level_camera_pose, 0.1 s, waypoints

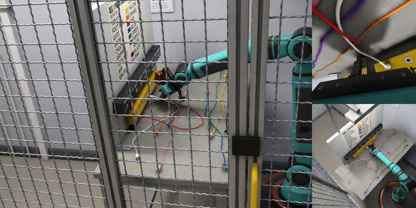R -54 871 1711, -53 74 41, -67 -7 -74, 13. Camera 901, -4 47 88, 100 9 0
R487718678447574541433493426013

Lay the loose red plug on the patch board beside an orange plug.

R492711694450574546426492433000
